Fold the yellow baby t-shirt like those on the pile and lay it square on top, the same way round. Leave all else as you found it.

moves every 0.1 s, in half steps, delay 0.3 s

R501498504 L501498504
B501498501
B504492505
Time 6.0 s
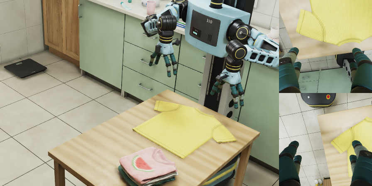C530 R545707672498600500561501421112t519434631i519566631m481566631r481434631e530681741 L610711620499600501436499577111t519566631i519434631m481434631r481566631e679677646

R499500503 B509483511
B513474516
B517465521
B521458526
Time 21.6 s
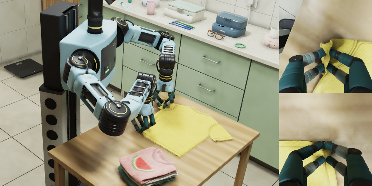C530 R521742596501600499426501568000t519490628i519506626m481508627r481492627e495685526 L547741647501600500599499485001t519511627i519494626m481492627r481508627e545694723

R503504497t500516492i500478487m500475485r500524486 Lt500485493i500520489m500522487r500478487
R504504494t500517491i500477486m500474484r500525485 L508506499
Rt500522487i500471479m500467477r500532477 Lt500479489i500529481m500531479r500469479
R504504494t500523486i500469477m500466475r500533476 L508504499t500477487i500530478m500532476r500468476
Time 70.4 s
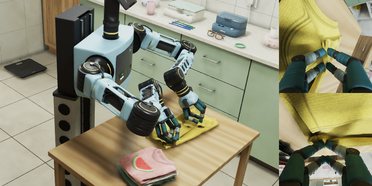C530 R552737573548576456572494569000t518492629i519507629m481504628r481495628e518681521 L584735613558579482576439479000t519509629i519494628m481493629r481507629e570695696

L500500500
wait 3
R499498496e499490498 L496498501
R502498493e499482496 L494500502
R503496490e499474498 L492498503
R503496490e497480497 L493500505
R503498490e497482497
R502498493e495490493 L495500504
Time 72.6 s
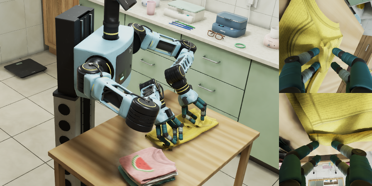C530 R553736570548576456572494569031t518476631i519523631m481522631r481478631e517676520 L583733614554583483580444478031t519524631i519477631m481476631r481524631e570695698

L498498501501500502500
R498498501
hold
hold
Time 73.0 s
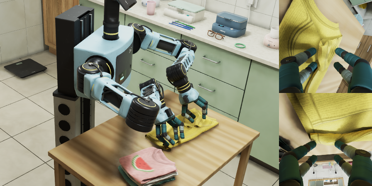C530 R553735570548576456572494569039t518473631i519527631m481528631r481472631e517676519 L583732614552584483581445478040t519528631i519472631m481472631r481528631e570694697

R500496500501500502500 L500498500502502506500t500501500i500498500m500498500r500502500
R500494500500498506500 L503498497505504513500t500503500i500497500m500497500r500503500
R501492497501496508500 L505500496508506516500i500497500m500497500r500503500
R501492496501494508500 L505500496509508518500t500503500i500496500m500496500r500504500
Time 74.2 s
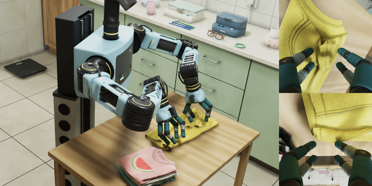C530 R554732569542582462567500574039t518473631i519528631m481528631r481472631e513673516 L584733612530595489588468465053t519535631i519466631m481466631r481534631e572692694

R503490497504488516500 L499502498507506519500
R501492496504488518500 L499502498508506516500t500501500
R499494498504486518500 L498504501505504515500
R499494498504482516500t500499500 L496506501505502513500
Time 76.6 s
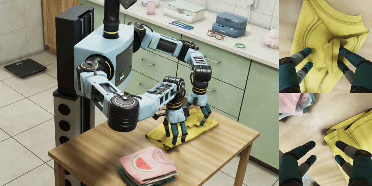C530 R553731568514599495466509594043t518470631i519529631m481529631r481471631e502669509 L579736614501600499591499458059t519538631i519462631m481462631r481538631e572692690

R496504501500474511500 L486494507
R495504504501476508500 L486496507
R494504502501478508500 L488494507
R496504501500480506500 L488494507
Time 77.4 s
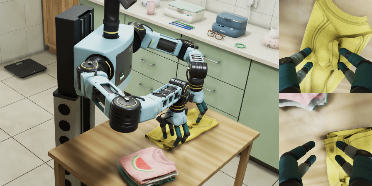C530 R552733568504600499440503580044t518470631i519530631m481530631r481470631e503670509 L575734616501600499591499458059t519538631i519462631m481462631r481538631e572692692

R498502501501490502500
L492498503
hold
R498500501500500500500
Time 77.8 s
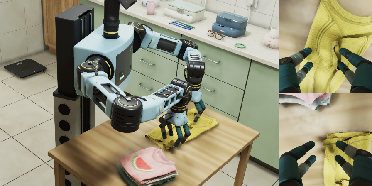C530 R552733568501600499433501575044t518469631i519530631m481530631r481470631e504670510 L573734617501600499591499458059t519538631i519462631m481462631r481538631e572692693

hold
hold
hold
hold
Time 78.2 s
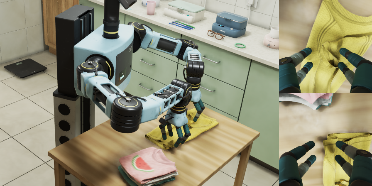C530 R552733568501600500433501574044t518469631i519530631m481530631r481470631e504670510 L573733617501600499591499458059t519538631i519462631m481462631r481538631e572692693

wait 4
R501504502503500501500 L501500502t500501500
R501510502504500505500 L503498503500502500500i500499500m500499500r500501500
R501514504507500506500
R501516504507500508500 L503496503500504500500t500501500i500498500m500498500r500502500
R502516506507500508500e508504504 L503496503499506498500
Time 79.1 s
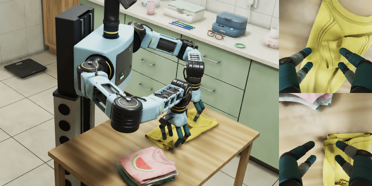C530 R552734568501600500433500574044t518469631i519530631m481530631r481470631e504671510 L573734617501600499591499458059t519538631i519462631m481462631r481538631e571692693

R500514506507500508500 L504496505499506498500t500502500i500498500m500498500
R498512505507500506500 L506496504500506500500
R498508505507500506500 L506494504500506500500t500502500i500498500m500498500r500502500
R497508503507500506500 L505494502500508500500
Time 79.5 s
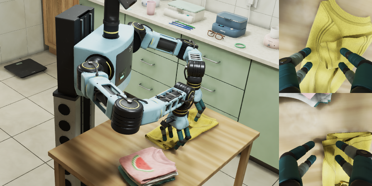C530 R552737569495600505433493574044t518469631i519530631m481530631r481470631e505672510 L574733618501600499590499455062t519539631i519461631m481461631r481539631e572692694

R497506503507500508500 L505494502500508500500t500502500i500498500m500498500r500502500
R496504501507500506500 L505494502500508500500
R495502504507500506500 L508494504500508500500t500502500i500498500m500498500r500502500
R493500505504500505500 L508494505500510500500
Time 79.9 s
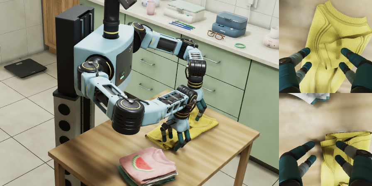C530 R552738570492599508433488574044t518469631i519530631m481530631r481470631e506673511 L575732618501600499588499452065t519541631i519459631m481459631r481541631e572691694

R492500507504500505500 L508494505500510500500t500502500i500498500m500498500r500503500
R490500508 L508494505502510499500r500502500
R490500508503500503500 L508494505502508499500t500502500i500498500m500498500r500502500
R488500509 L508494505500508500500m500498500
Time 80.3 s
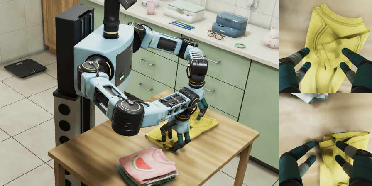C530 R551739570488599512434483573044t518469631i519530631m481530631r481470631e506674511 L577732619501600499585499448069t519543631i519458631m481458631r481542631e572690695

R488498509500500500500 L508494505499508498500t500502500i500498500m500498500r500502500
R489494510 L508494504499508498500i500498500m500498500
R491488510497500497500 L508496504500508500500i500498500m500498500r500502500
R489488510 L506496504500508500500
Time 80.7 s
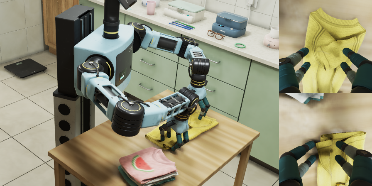C530 R550739571486598513434481573044t518469631i519530631m481530631r481470631e505674511 L578731619501600500582499443073t519545631i519456631m481456631r481544631e572690695

R487488511497500497500 L506496504500508500500t500501500i500498500m500498500r500502500
R486490514496500495500 L506496504500508500500
R486490514495500493500 L506496504500506500500t500502500
R485492516493500494500 L505496502500506500500i500499500r500501500
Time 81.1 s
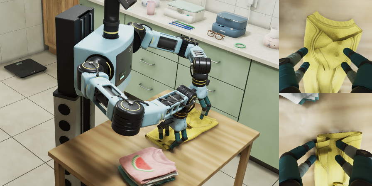C530 R548738573488599512434483573044t518469631i519530631m481530631r481470631e505673511 L580730620501600499580499440075t519546631i519454631m481454631r481546631e572689696

R485494516493500494500 Li500499500m500499500r500501500
R483496517493500494500 L501496502500504500500
R480496516495500493500 L501498502500504500500r500501500
R485498512496500495500 L501498502
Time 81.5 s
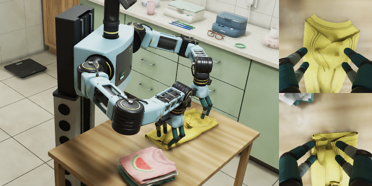C530 R546736575491599509433488573044t518469631i519530631m481530631r481470631e506672511 L581729620501600499577499436078t519548631i519453631m481453631r481547631e572689696

hold
hold
hold
R493500505499500498500 L498498501
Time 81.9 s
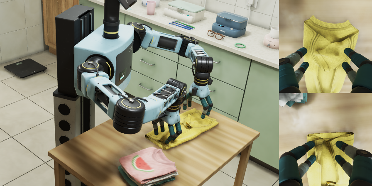C530 R543736578495600506433492574044t518469631i519530631m481530631r481470631e506672511 L581729620501600499576499435079t519548631i519453631m481452631r481548631e572688696

R486500507499500496500
R483500511497500497500
R483500511497500497500e503492503 Le501500497
R483502511497500497500
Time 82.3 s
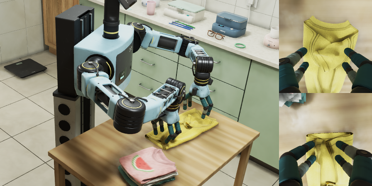C530 R542736578496600505433494574044t518469631i519530631m481530631r481470631e506672511 L581729620501600499576499435079t519548631i519453631m481452631r481548631e572688696

R484502510497500497500
R484502510497500497500
R484502510497500497500
R483502511499500496500
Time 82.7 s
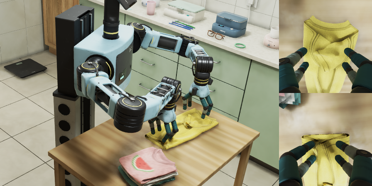C530 R540736580498600503433496574044t518469631i519530631m481530631r481470631e507671512 L581729620501600499576499435079t519548631i519453631m481452631r481548631e572688696

R483502511
R483502511499500496500
R483504513
R485504512497500499500
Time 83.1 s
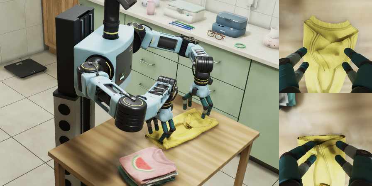C530 R538737581500600502433498574044t518469631i519530631m481530631r481470631e508671512 L581729620501600499576499435079t519548631i519453631m481452631r481548631e572688696

R485502512497500499500
R485502512
R486500514497500499500
R491500510499500498500
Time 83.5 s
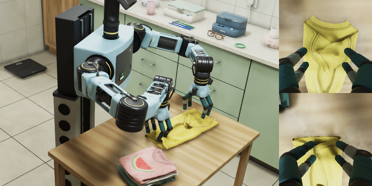C530 R535737583501600501433500574044t518469631i519530631m481530631r481470631e509671513 L581729620501600499576499435079t519548631i519453631m481452631r481548631e572688696

hold
hold
hold
R501498497t500501500
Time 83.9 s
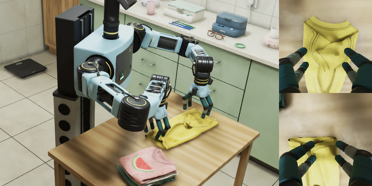C530 R534738585502600500433501574044t518469631i519530631m481530631r481470631e510671514 L581729620501600499576499435079t519548631i519453631m481452631r481548631e572688696

R506496493m500499500r500501500
R509496490t500504499i500494499m500494499r500506499
R513494489t501500500i500500501m500500501r500500501
R515494488t500504499i500494499m500494499r500506499
R517494487t500499501i500501501m500500501r500500501
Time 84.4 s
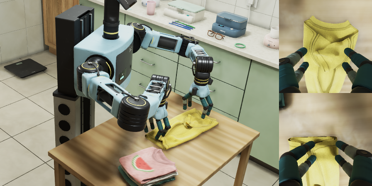C530 R534737584502600500433501574043t518470631i519530631m481530631r481470631e509671513 L581729620501600499576499435079t519548631i519453631m481452631r481548631e572688696

R517496487t500504500i500494499m500494499r500506499
R517496487t500508498i500488497m500487497r500513497
R516498490498498501500t500512497i500482495m500482495r500518495
R512498491i500488497m500488497r500512497
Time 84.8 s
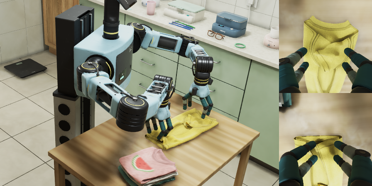C530 R537737582502600500433501574038t518472631i519526631m481526631r481474631e508671512 L581729620501600499576499435079t519548631i519453631m481452631r481548631e572688696

R508502497t500494502i500509503m500510503r500490503
R506504498i500514504
R496498501m500513503r500487503
hold
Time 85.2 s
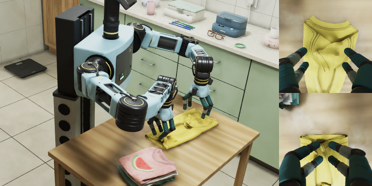C530 R540736580501600500432501573012t519483628i519512627m481511627r481489627e508671512 L581729620501600499576499435079t519548631i519453631m481452631r481548631e572688696

hold
hold
R498500501
hold
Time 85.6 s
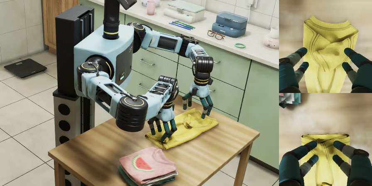C530 R540736580501600500432501573035t519474631i519525631m481525631r481475631e508671512 L581729620501600499576499435079t519548631i519453631m481452631r481548631e572688696

hold
R499502503
R498506505
R496508508
R495508510
R495506510
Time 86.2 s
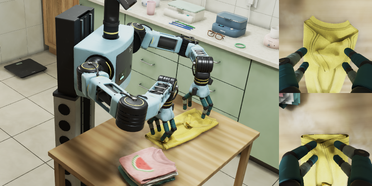C530 R540737580501600500432501573036t519474631i519526631m481526631r481474631e509671513 L581729620501600499576499435079t519548631i519453631m481452631r481548631e572688696

R493506509
R493504509
R491502510
R489502510
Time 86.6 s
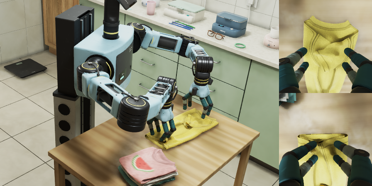C530 R539738582501600500432501573036t519474631i519526631m481526631r481474631e510672513 L581729620501600499576499435079t519548631i519453631m481452631r481548631e572688696

R487502511
R483502513
R482500515
R482500515
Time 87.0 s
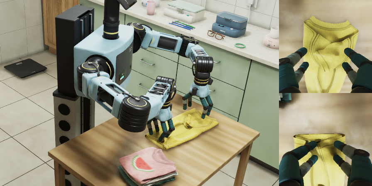C530 R538739583501600500432501573036t519474631i519526631m481526631r481474631e511672514 L581729620501600499576499435079t519548631i519453631m481452631r481548631e572688696

R484500514
R485500512
R485498512
R486494509
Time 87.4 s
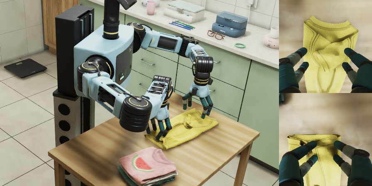C530 R535739586501600499432501573036t519474631i519526631m481526631r481474631e512673515 L581729620501600499576499435079t519548631i519453631m481452631r481548631e572688696

R488490509
R490486508
R492484507
R494480507
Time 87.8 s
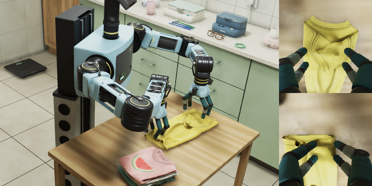C530 R533738588501600500432501573036t519474631i519526631m481526631r481474631e513672516 L581729620501600499576499435079t519548631i519453631m481452631r481548631e572688696

R495476504
R495474504
R497474503
hold
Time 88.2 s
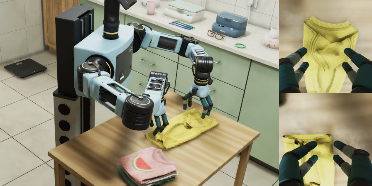C530 R532735588501600500432501573036t519474631i519526631m481526631r481474631e513671516 L581729620501600499576499435079t519548631i519453631m481452631r481548631e572688696

hold
hold
hold
hold
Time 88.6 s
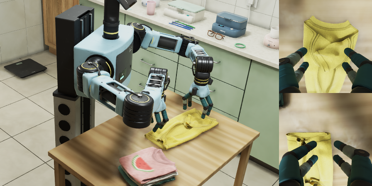C530 R532732589501600500432501573036t519474631i519526631m481526631r481474631e513670516 L581729620501600499576499435079t519548631i519453631m481452631r481548631e572688696

R502498499 L501498502 B499501499
R504498501 L503498503500498500500 B498501496
R508498499500498500500 L504498505 B497502493
R511500500500496500500 L507500506500496500500 B496503491
R515500499502494499500 L509500507500494500500 B494504489
R519500499500494500500 L512500510500494500500 B493505487
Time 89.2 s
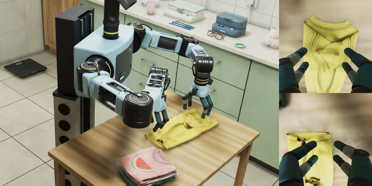C530 R532732589501600500433501574036t519474631i519526631m481526631r481474631e512670516 L581729620500600499576499435079t519548631i519453631m481452631r481548631e572688696

R523498498499492498500 L514498510500492500500 B492506485
R525500497499492498500 L517498511500492500500 B491507483
R531500497499492498500 L519498512499490498500 B490507481
R531500497500490500500 L520498514499490498500 B489507480
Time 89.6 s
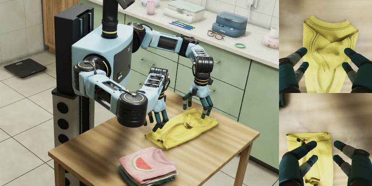C530 R532732589501600500433501574036t519474631i519526631m481526631r481474631e506670518 L581729620500600500576499435079t519548631i519453631m481452631r481548631e573688696

R533498497500490500500e512494510 L522498513499490498500 B489508479
R535498498500490500500 L523500515500490500500 B488509477
R537500497499488498500 L525500516500488500500 B488509476
R540500498499488498500 L526500518500488500500 B487509475
